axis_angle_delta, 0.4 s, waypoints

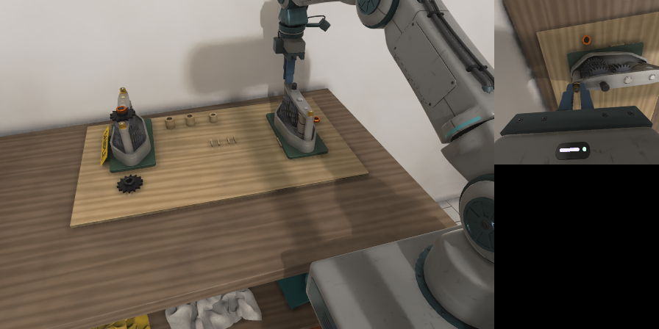R 749 39 146, 0 0 -100, -100 9 0, 12. Base. Camera -132 403 613, 74 -20 -64, -27 -96 -1

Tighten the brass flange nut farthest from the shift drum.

position: 0.0 0.0 0.0; rotation: 0.00 0.00 -1.00 51.5; gripper: 0.0
base: 0.0 0.0 0.0
